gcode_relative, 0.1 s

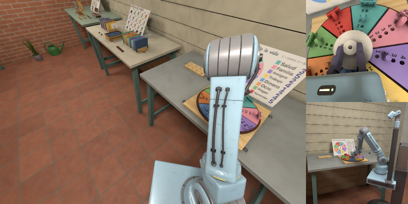R 526 -187 931, 64 -59 -50, -68 -74 0, 30. Base. Camera 17 198 1448, 64 11 -76, 16 -99 0

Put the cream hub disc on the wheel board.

G91 G1 X-0.3 Y0.7 Z-2.6 A0.0 B0.0 C0.0 S0.2
